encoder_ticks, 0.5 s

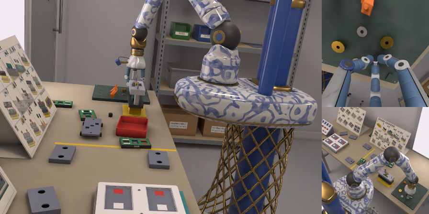R joints 47 41 -4 112 7 27 46, 333 -328 29, 0 0 -100, -22 -98 0, 9, tips 0 -13 147, 11 6 148, -10 6 148. Torso joints 577. Base. Camera 570 1261 426, -22 -93 -29, -97 20 12
2581,2519,1999,3325,2128,2351,2574,9,0,-13,147,11,6,148,-10,6,148,577,0,0,2048

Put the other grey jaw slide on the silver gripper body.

2570,2452,1985,3331,2123,2413,2579,0,0,-6,144,2,0,142,-2,1,142,577,0,0,2048
